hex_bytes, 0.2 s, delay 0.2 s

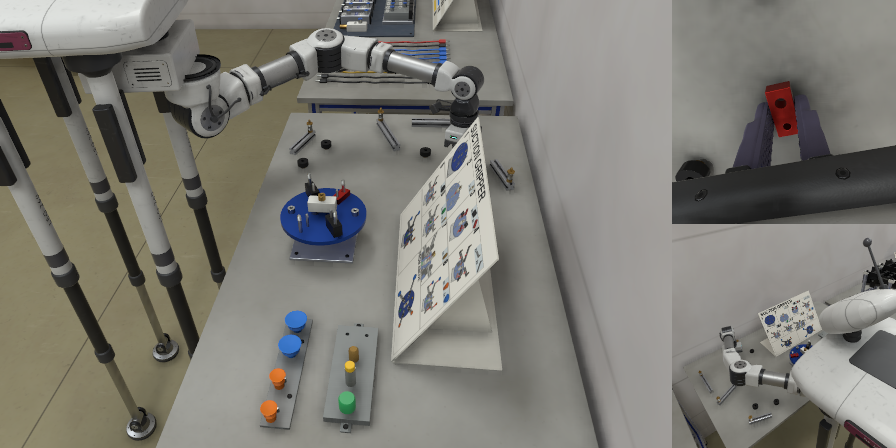R 278 805 1209, 0 100 0, 54 0 84, 21. Base. Camera 820, -3 63 77, 100 5 0

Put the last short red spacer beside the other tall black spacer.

801801782800800800FFF800800800
